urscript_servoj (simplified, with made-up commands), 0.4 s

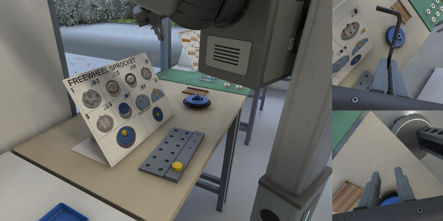R joints 96 59 -117 121 -67 7 -108, 372 -346 1012, -19 16 -97, -96 19 22, 25. L joints 117 38 -96 142 -53 1 -14, 395 94 1235, 19 -51 -84, -58 -75 32, 4. Torso joints 878. Base. Camera -264 600 1358, 70 -56 -45, -63 -78 0
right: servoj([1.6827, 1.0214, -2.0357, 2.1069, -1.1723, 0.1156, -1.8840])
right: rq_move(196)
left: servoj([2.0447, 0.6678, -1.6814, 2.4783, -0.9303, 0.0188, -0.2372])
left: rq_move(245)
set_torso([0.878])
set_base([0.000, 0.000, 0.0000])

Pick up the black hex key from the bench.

right: servoj([1.6530, 0.8957, -1.9133, 2.0014, -1.0594, 0.3948, -1.3638])
left: servoj([1.9025, 0.4642, -1.9073, 2.4837, -0.7184, -0.3986, -0.5641])
left: rq_move(255)
set_base([0.000, 0.000, -0.0001])
